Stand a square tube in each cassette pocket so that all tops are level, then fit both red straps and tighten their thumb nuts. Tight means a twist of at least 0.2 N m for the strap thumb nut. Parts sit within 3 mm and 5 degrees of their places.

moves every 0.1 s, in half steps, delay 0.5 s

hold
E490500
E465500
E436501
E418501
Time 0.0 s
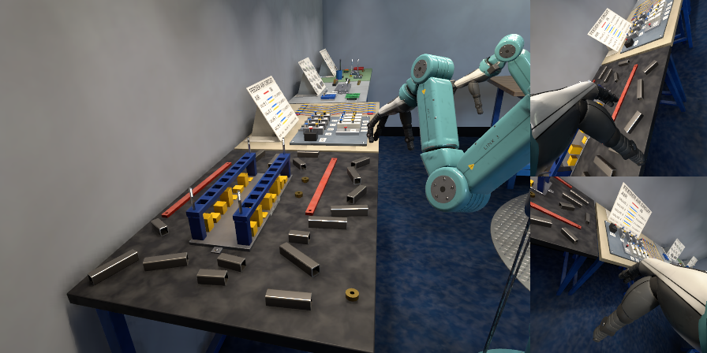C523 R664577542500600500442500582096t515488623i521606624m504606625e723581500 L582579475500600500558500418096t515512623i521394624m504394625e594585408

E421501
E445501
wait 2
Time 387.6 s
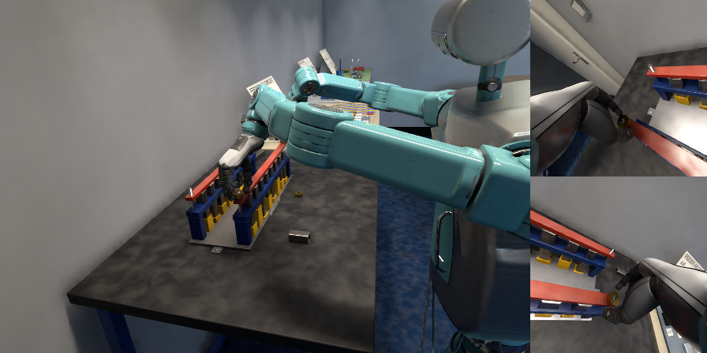C523 R508588533500600500430500572028t515517624i516576625m507544574e594559533 L477588430500600500571500571017t515476625i515432626m506456574e519541379

Lt503467486i506531484
Lt503468487m500500497
Lt504467487i506532485m500500497
L500498500500502500500i506532485m500500497
L502498499500516500500m500500497
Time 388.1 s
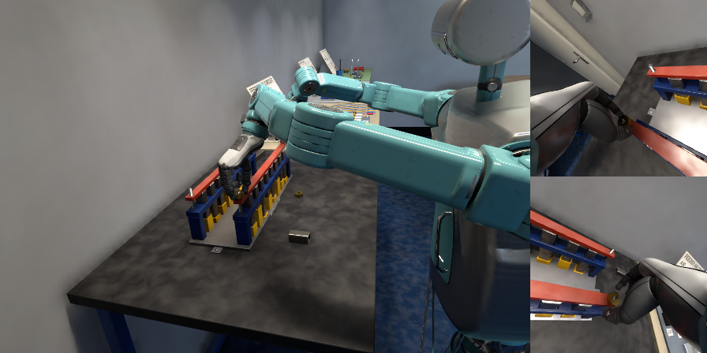C523 R508588533500600500430500572028t515517624i516576625m507544574e594559533 L477588430500600500571500571010t515472625i516438626m506456573e519541379

L500500500500528500500
L500500500500536500500m500500497
L500500500500538500500
L500500500500538500500t501468487m500500497
L498500501502534499500
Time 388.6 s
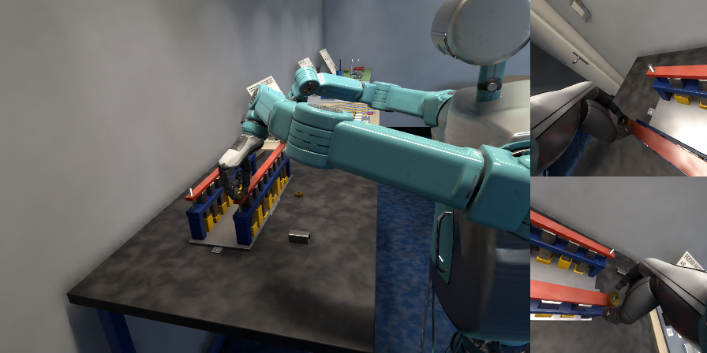C523 R508588533500600500430500572028t515517624i516576625m507544574e594559533 L477588431500600500572500569009t515471624i515438625m506456569e519541379

L499500502502522499500t498468487m500499498
hold
hold
L498498501500516500500
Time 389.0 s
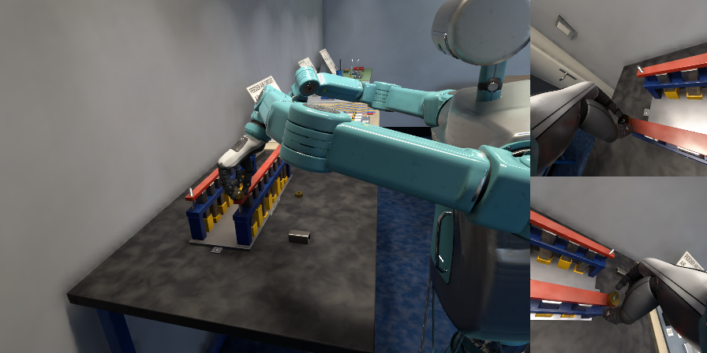C523 R508588533500600500430500572028t515517624i516576625m507544574e594559533 L477588430500600500587500549009t519471625i515438626m507456566e516540372

L498498501500532500500
L498498501500540500500
L500500500500538500500
L500500500500524500500
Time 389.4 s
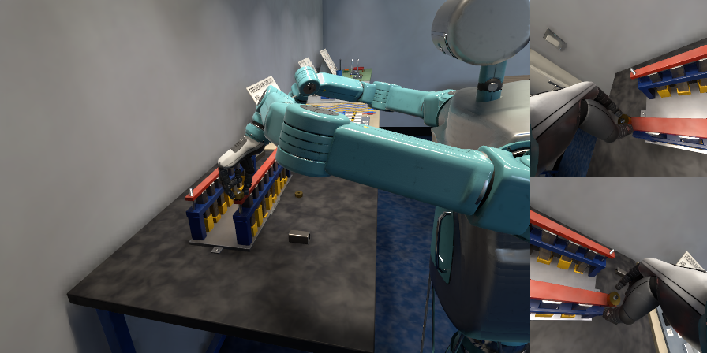C523 R508588533500600500430500572028t515517624i516576625m507544574e594559533 L477588430500600501593500537010t519471625i515438626m507455564e515539367

L500498500500510500500
Lt497468486i506533484m500500499
hold
hold
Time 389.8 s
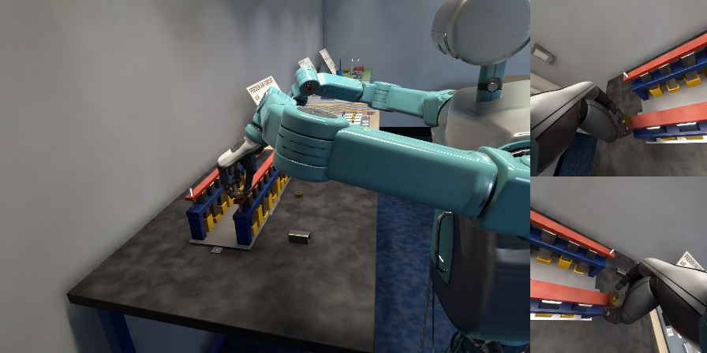C523 R508588533500600500430500572028t515517624i516576625m507544574e594559533 L477588430500600500599500517010t519471625i515438626m507455563e514539363

L501498502500514500500
L499498502500528500500
L500498500500536500500
L500498500500534500500
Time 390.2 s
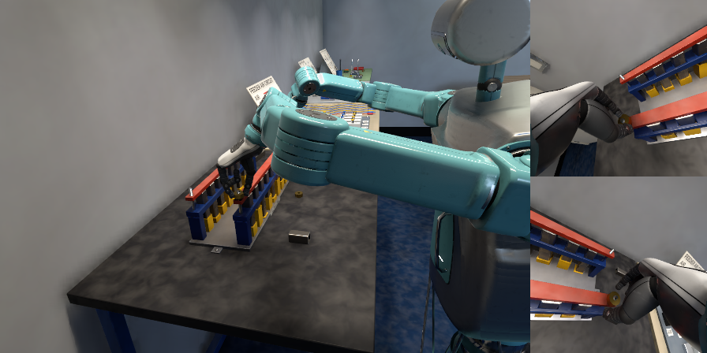C523 R508588533500600500431500572028t515517624i516576625m507544574e594559533 L477588430500600500600500509010t519471625i515438626m507455563e513539360

L500498500500522500500
Lt497469487
hold
hold
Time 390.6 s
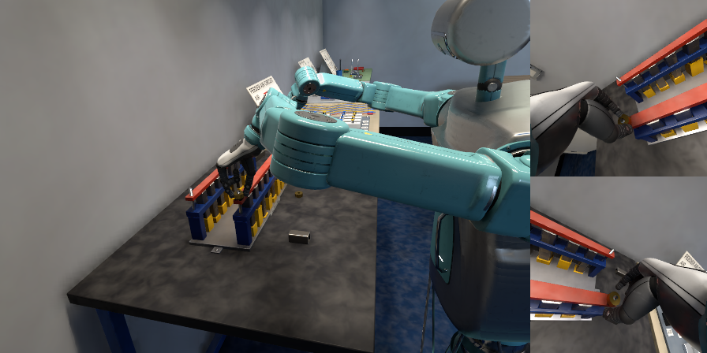C523 R508588533500600500430500572028t515517624i516576625m507544574e594559533 L477588430500600500600500497010t518471624i516438626m507455563e513539357

L500498500502512499500
L500498500502522499500
L500498500500526500500
L500498500500524500500
L500498500500516500500
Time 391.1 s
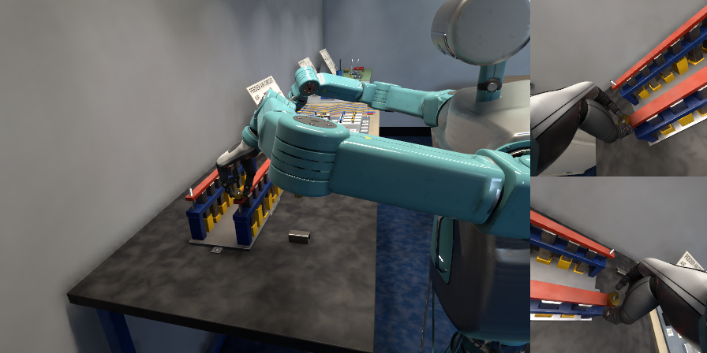C523 R508588533500600500430500572028t515517624i516576625m507544574e594559533 L477588430500600500599500485010t518471624i516438626m507455563e512539353

hold
Lt495469487
hold
hold
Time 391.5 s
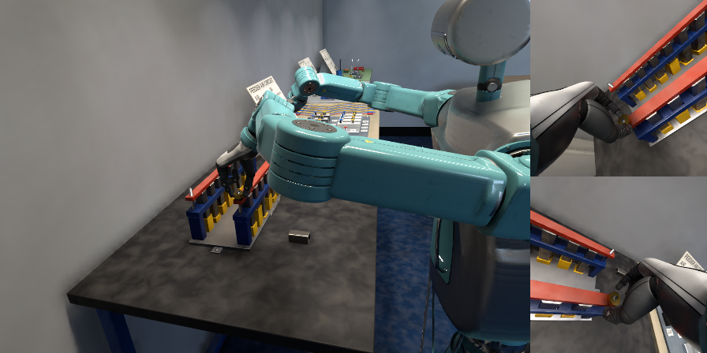C523 R508588533500600500430500572028t515517624i516576625m507544574e594559533 L477588430500600500597500475010t518471624i516438626m507455563e511540351

L500498500500510500500
L500498500500518500500
L500498500500522500500
L500498500500522500500
hold
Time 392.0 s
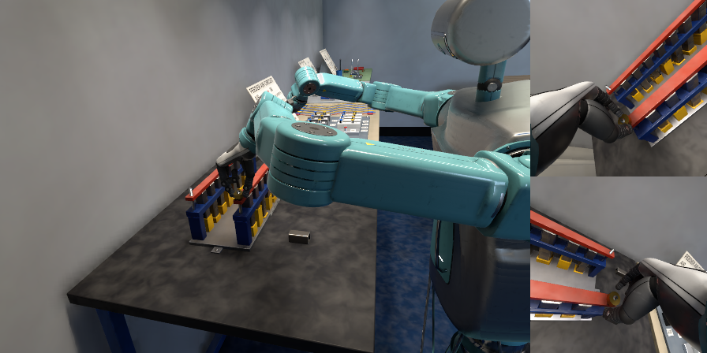C523 R508588533500600500430500572028t515517624i516576625m507544574e594559533 L477588430500600500594500467010t518471624i516438626m507455562e511541349

L500498500500506500500
hold
hold
R500488500500506500500 L500498500499498498500t497476492i504526489
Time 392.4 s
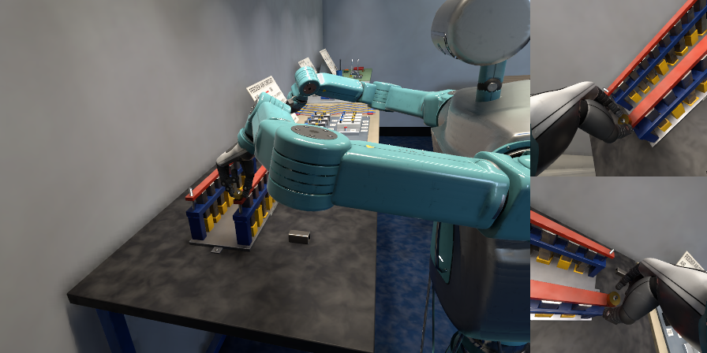C523 R508588533500600500430500572028t515517624i516576625m507544574e594559533 L477588431500600500591500459010t518471624i516438626m507455562e511541347

R500474500500512500500 L500498500499494498500t498492498i502509498
R500470500500522500500e481480493 Lt500501500i499500500
R501476502500532500500 Li498499500
R499478504500536500500 Lt500501499i499498499
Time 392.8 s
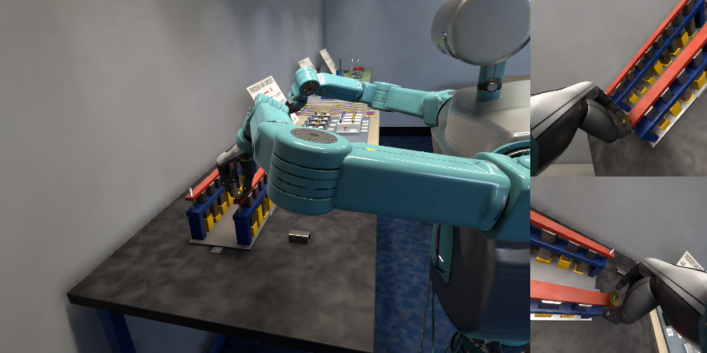C523 R508588533500600500430500572028t515517624i516576625m507544574e594559533 L477588431500600500588500453010t518471624i516438626m507455562e511542346

R499480502500536500500 L500500500502500499500t499502499i499498499
R499478502500536500500 Lt499505500i499495500m500501502
R499478504500538500500 L502496499t497510500i499490500m500501506
R498480507500538500500e468480482 L501476496500498500500i500490500m500502507
